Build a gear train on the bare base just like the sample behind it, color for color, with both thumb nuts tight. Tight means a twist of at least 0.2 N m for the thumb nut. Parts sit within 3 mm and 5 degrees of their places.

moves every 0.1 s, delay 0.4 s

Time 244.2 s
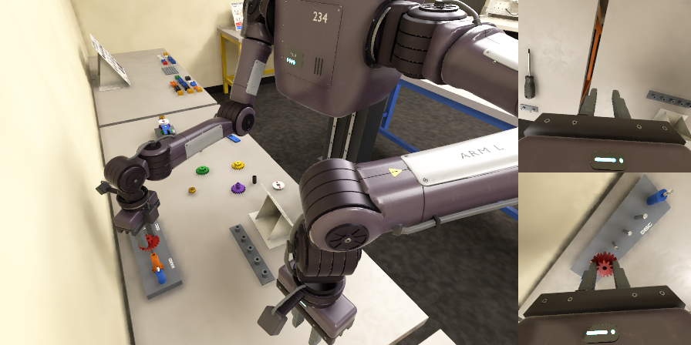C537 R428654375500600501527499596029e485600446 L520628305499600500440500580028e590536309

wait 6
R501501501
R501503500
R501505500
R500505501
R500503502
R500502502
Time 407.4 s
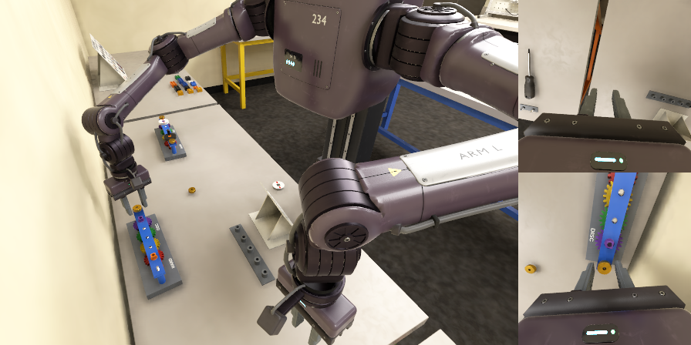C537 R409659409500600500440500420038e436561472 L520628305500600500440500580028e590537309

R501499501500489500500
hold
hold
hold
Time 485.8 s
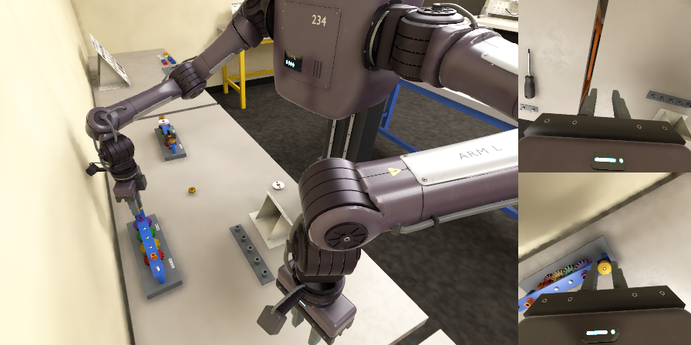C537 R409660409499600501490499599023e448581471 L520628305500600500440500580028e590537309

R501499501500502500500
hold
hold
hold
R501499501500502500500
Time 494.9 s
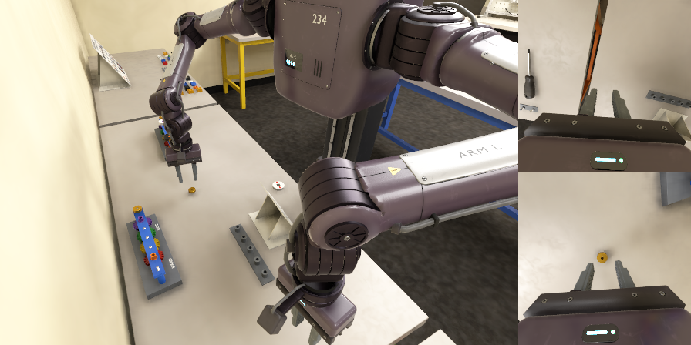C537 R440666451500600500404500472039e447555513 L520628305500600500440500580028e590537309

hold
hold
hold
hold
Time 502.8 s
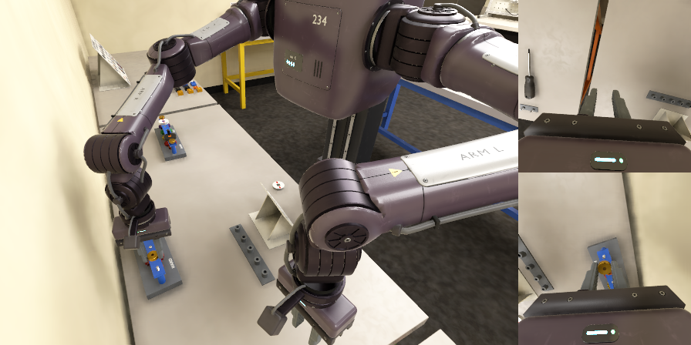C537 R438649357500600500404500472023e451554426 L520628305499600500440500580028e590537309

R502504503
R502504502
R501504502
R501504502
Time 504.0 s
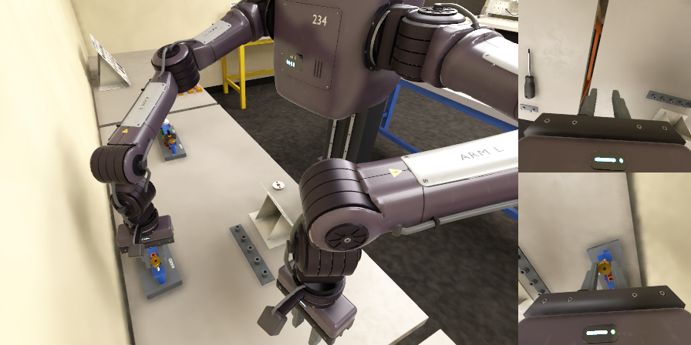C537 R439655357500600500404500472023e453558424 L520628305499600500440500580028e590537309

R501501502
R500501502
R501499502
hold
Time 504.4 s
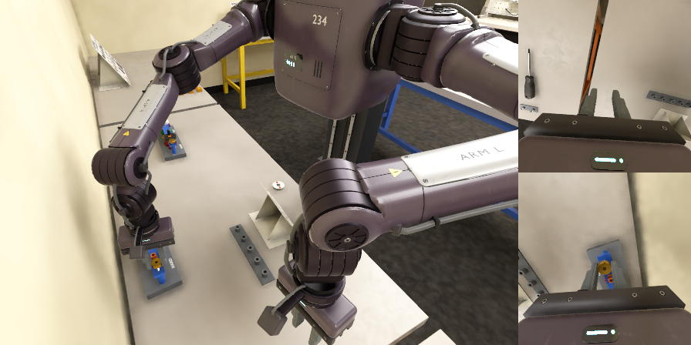C537 R439656357500600500404500472023e454558424 L520628305499600500440500580028e590537309

hold
hold
hold
hold
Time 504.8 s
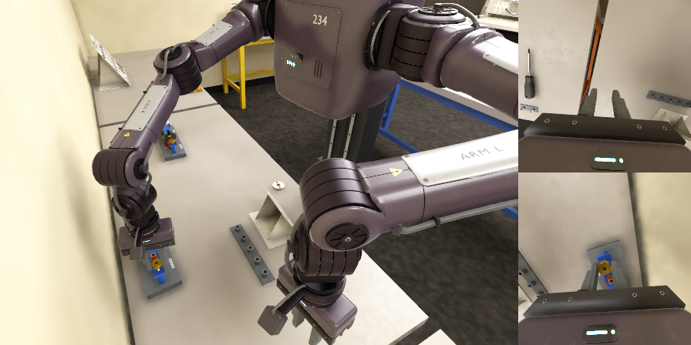C537 R439656357500600500404500472023e454558424 L520628305499600500440500580028e590537309

hold
R500499502
hold
R500499502
hold
R500498502
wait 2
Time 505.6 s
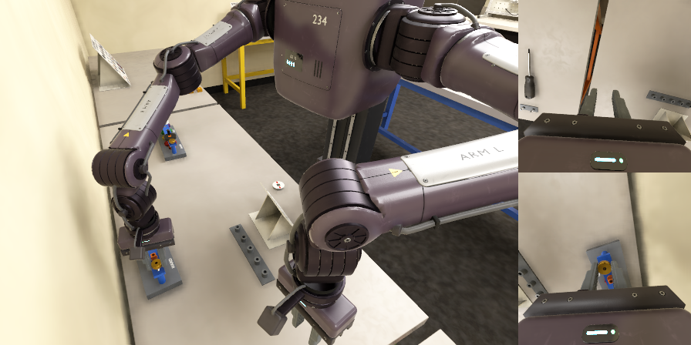C537 R438656357500600500404500472023e454558424 L520628305499600500440500580028e590537309

R501500503
R501501502
hold
R501500502
R500500503
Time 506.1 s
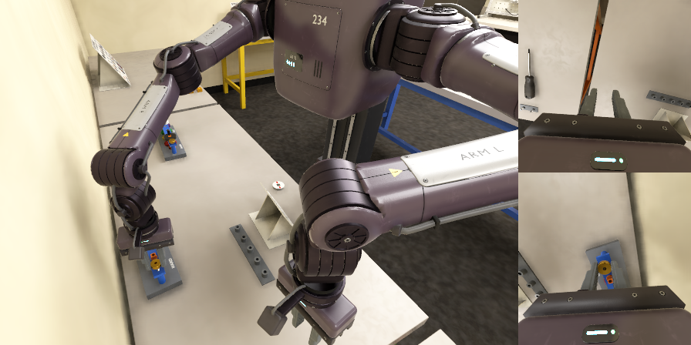C537 R438656357500600500404500472023e454558424 L520628305499600500440500580028e590537309

R500500503
R500500503
hold
R500500502
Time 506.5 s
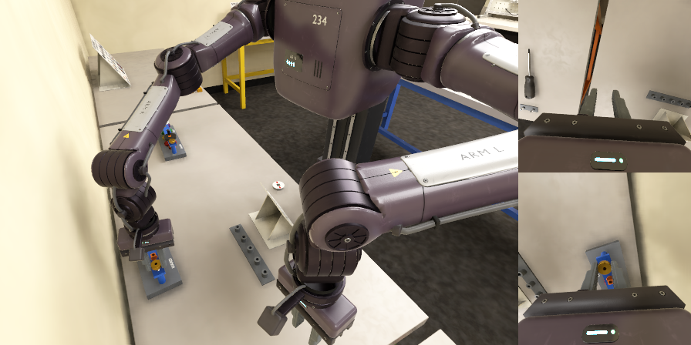C537 R438657357500600500404500472023e455559424 L520628305499600500440500580028e590537309

R501501502
R501501503
R501500503
R501500503
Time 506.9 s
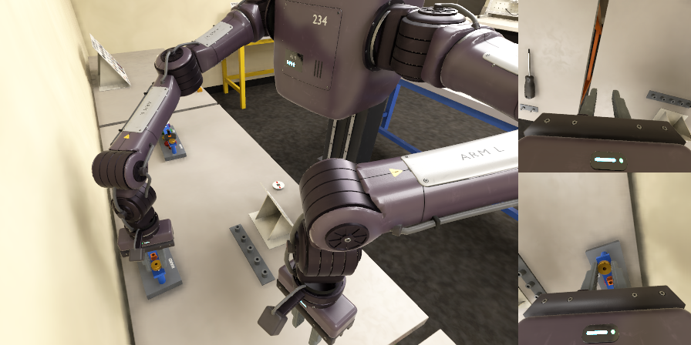C537 R438657357500600500404500472023e455559423 L520628305499600500440500580028e590537309

hold
R500500502
R500500502
R500500503
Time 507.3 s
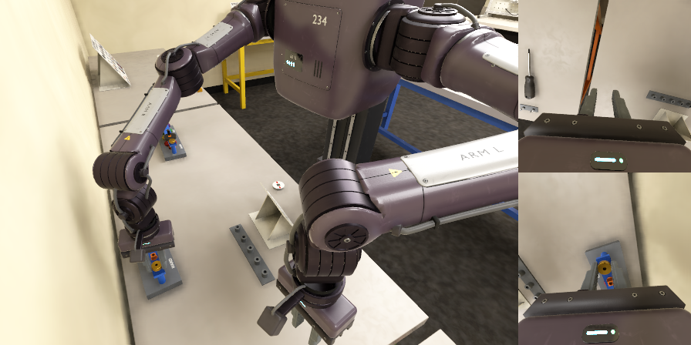C537 R438658357500600500404500472023e455559423 L520628305500600500440500580028e590537309

R500501503
R500499502
hold
hold
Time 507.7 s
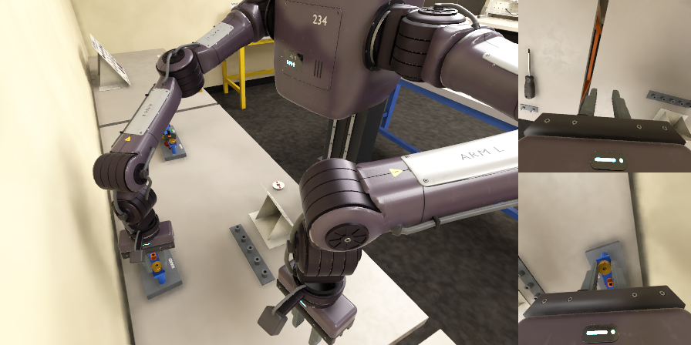C537 R438659357500600500404500472023e456559423 L520628305499600500440500580028e590537309

hold
hold
hold
R500499503500500500505
hold
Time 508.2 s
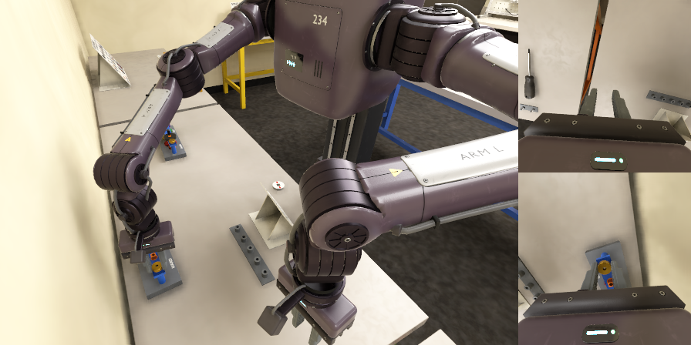C537 R438659357500600500404500472023e456559423 L520628305499600500440500580028e590537309

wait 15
R500499503500504500500
R500499503500510500500
R500499503500514500500
R500499503500515500500
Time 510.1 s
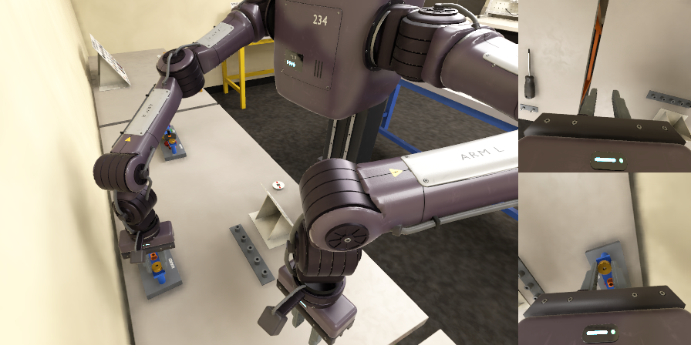C537 R438659357500600500404500472024e456559423 L520628305499600500440500580028e590537309

R500499503500515500500
R500499503500515500500
R500499503500515500500
R500499503500515500500
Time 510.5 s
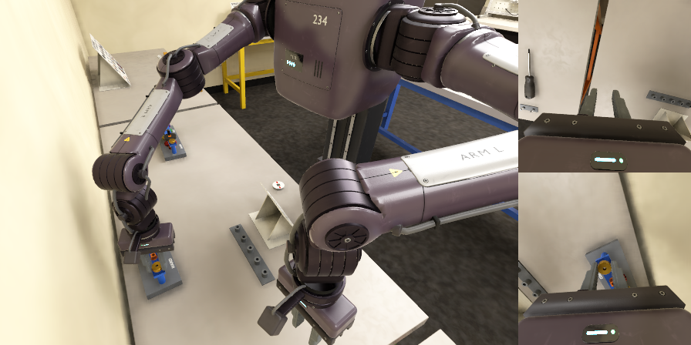C537 R438659357500600500401500487024e456560423 L520628305499600500440500580028e590537309

R500499503500516500500
R500499503500516500500
R500499503500515500500
R500499503500515500500
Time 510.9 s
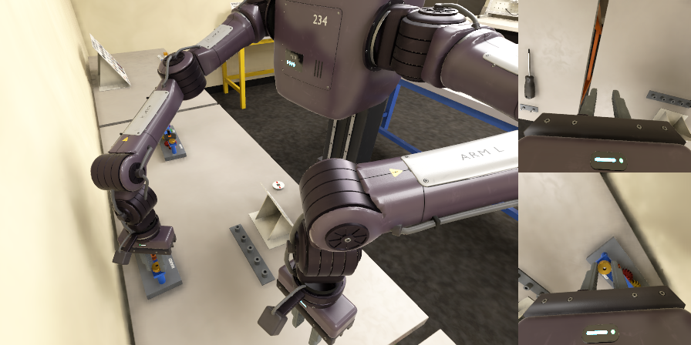C537 R438659357500600500401500513024e456561423 L520628305499600500440500580028e590537309

R500499503500515500500
R500499503500515500500
R500499503500515500500
R500499503500516500500
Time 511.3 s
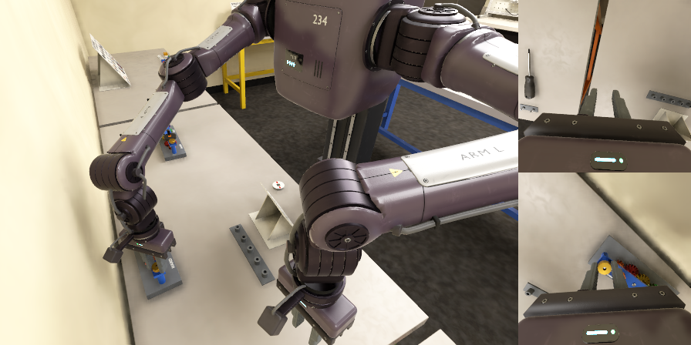C537 R438659357500600500406500533024e456562424 L520628305499600500440500580028e590537309

R500499503500516500500
R500499503500515500500
R500499503500511500500
R500499503500505500500
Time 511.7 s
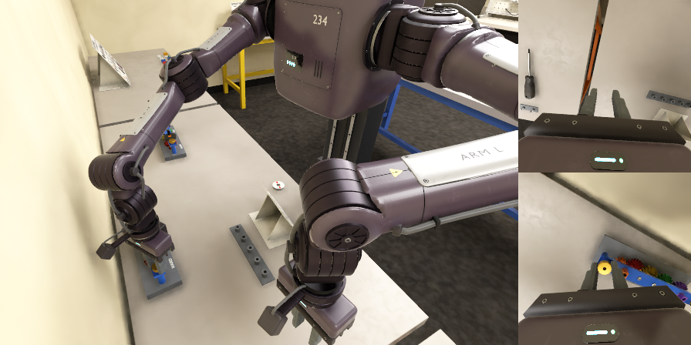C537 R438659357500600500417500556024e457563424 L520628305499600500440500580028e590537309

hold
hold
R500499503500509500500
R500499503500525500500
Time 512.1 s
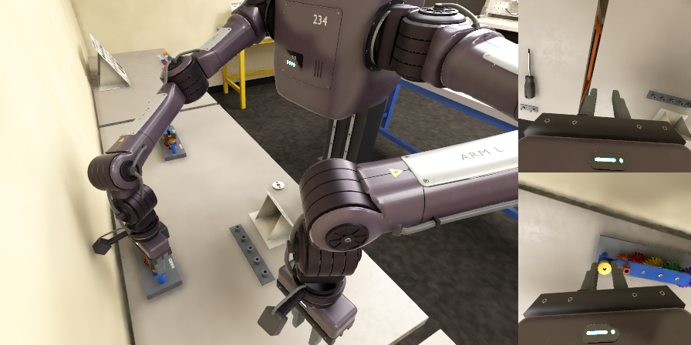C537 R438659357500600500427500569024e457564424 L520628305499600500440500580028e590537309

R500499503500536500500
R500499503500539500500
R500499503500540500500
R500499503500540500500
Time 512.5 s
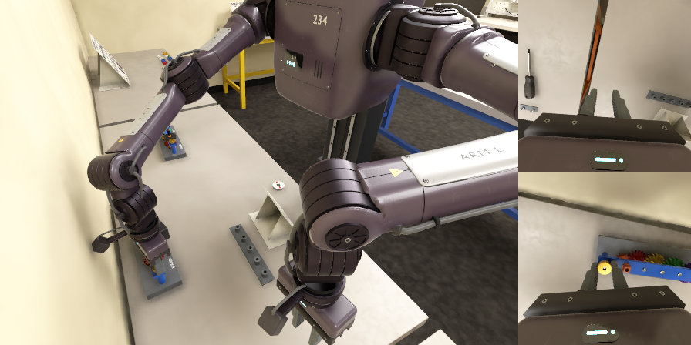C537 R438659357500600500441500581024e457565425 L520628305499600500440500580028e590537309

R500499503500539500500
R500499503500539500500
R500499503500539500500
R500499503500534500500
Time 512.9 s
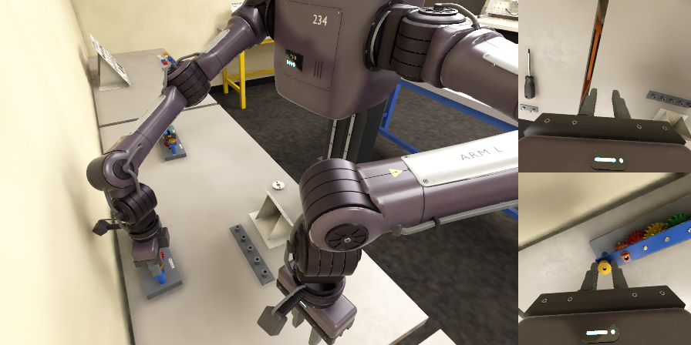C537 R438659357500600500498500600024e458567426 L520628305499600500440500580028e590537309

R500499502500524500500
R500499502500518500500
R500498503500517500500
R500498503500516500500
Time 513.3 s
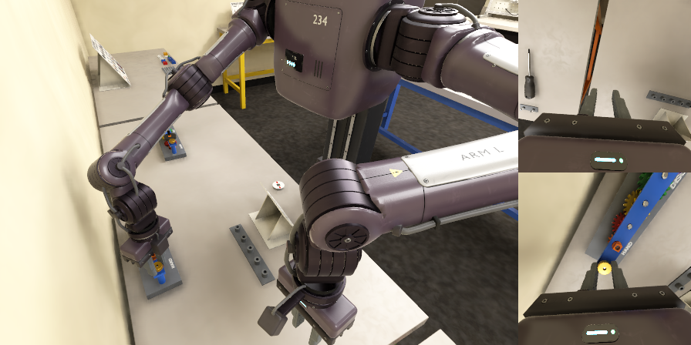C537 R438659357500600500551500586024e459573428 L520629305499600500440500580028e590537309

R500498503500515500500
R499498502500516500500
R499498502500516500500
R499499502499518501500
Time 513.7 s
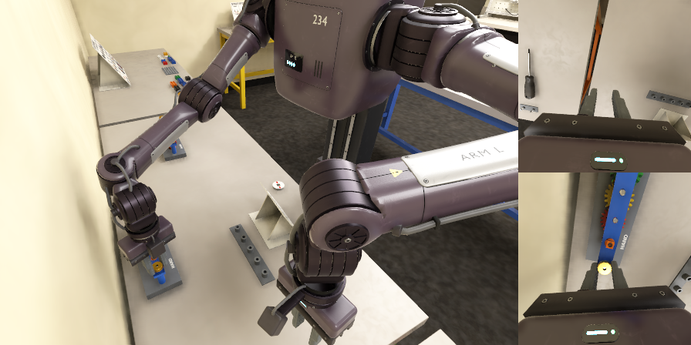C537 R438659357500600501572499569024e465581431 L520629305499600500440500580028e590537309

R499499502500521501500
R499499502500522500500
R498499501500522500500
R498499501500522500500
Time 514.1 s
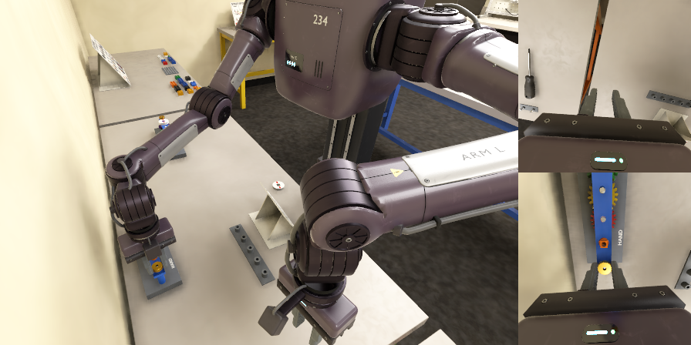C537 R438659357500600500586500552024e469586432 L520628305499600500440500580028e590537309

R498499501499515500500
hold
R498499501500501501500
hold
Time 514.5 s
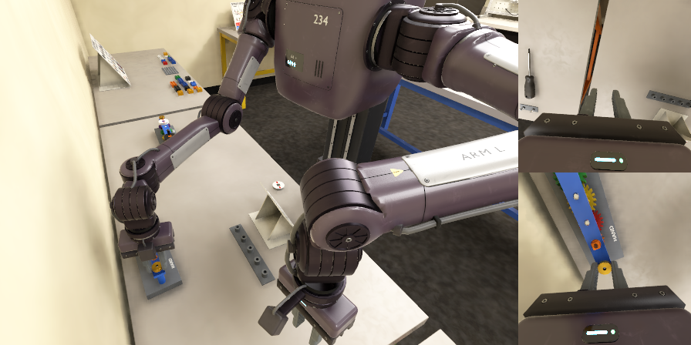C537 R438659357500600501599499516024e477592435 L520628305499600500440500580028e590537309

hold
R500499502500500500515
R500499502500500500514
hold
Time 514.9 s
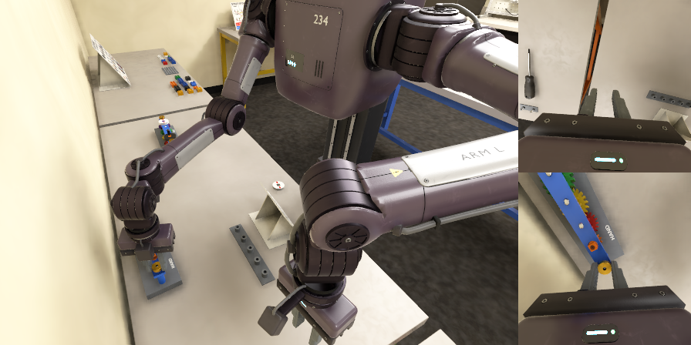C537 R438659357501600501599499510024e478593435 L520628305499600500440500580028e590537309

hold
hold
hold
hold
hold
